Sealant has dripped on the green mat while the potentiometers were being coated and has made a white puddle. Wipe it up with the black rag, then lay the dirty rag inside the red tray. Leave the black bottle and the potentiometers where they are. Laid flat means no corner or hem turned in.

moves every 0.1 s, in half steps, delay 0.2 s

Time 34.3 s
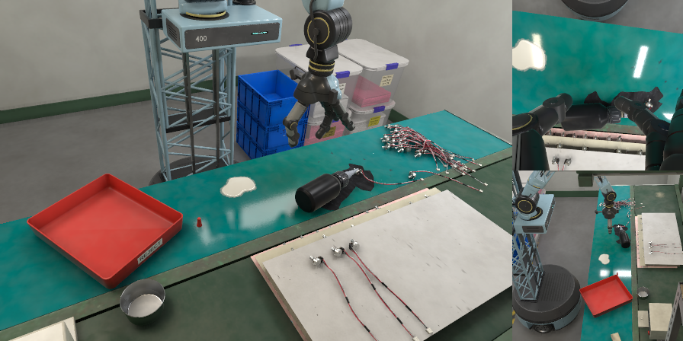C537 R543621455500600500585500553060t500452676i530622660m500535678r470622660e502451493

Rt500502499m500495499
R504504500t500509498i500500499m500484496r500500499
R527516506497498499500t500502500i500503497m500501500r500503497
R550532513493496499500t500503500i500503497m500499500r500503497
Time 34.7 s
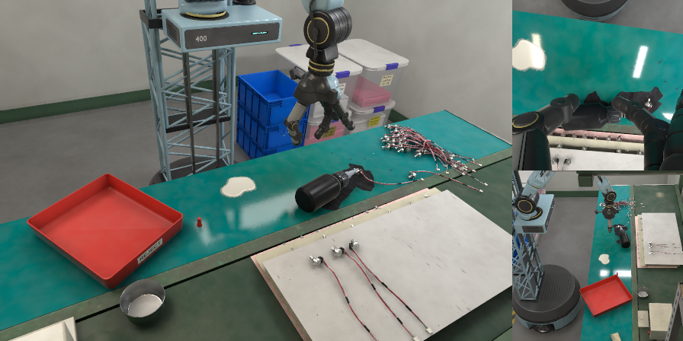C537 R544622455500600500585500553039t500462675i530620661m500525676r470620661e502451493

R572546518491496500500t500502501m500509502
R584552521491496500500i500505496r500505496
R589554521490494498500
R584554521488494499500i500505496r500505496
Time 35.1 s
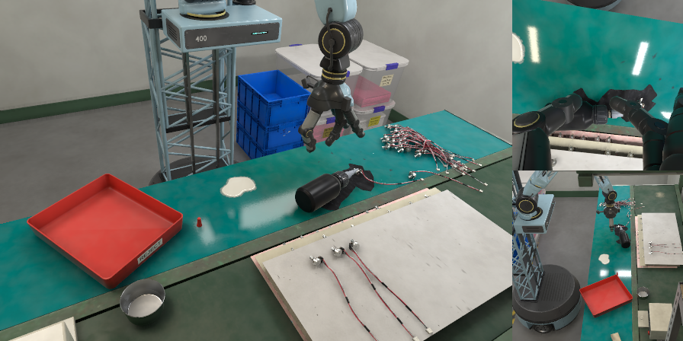C537 R560632458501600494583503555044t500465676i530622660m500532678r470622660e517458494

R568550513490496498500i500502498r500502498
R548544509493496499500
R523540503
R511538500i500502498r500502498
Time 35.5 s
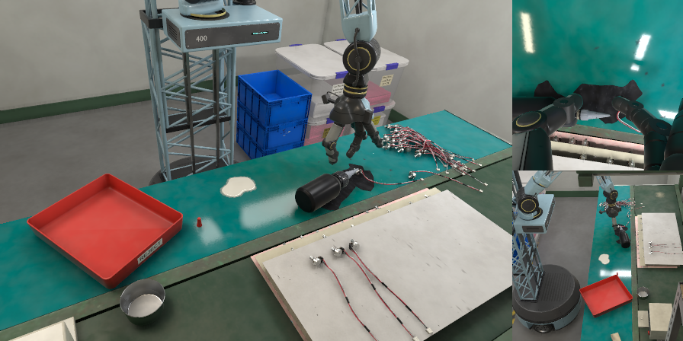C537 R572641461501599489581505558045t500465676i530623658m500533678r470623658e534467499

R505538496499500498500
R500534496
R501520497
hold
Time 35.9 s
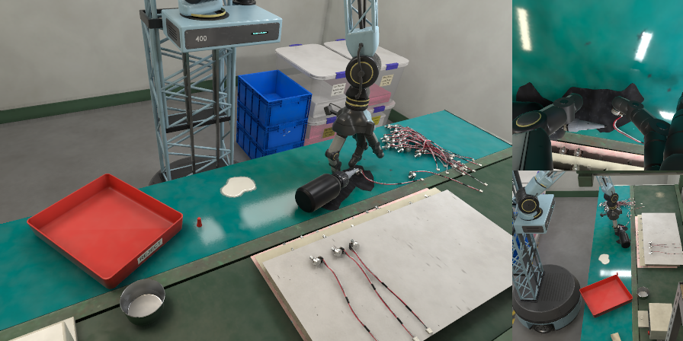C537 R574649461502599489581505558045t500465676i530623659m500533678r470623659e540474497

hold
hold
hold
hold
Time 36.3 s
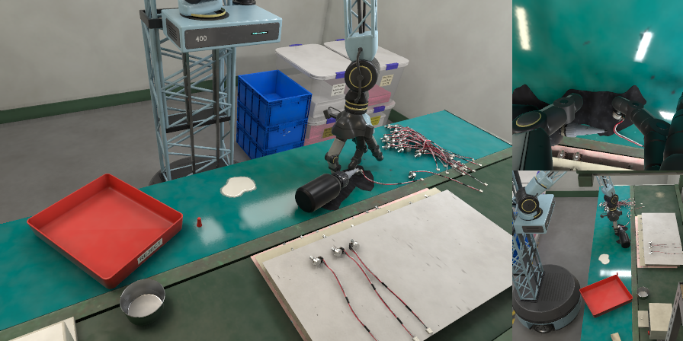C537 R574650460502599488581505558045t500465676i530623659m500533678r470623659e540474497

hold
hold
hold
R500502500
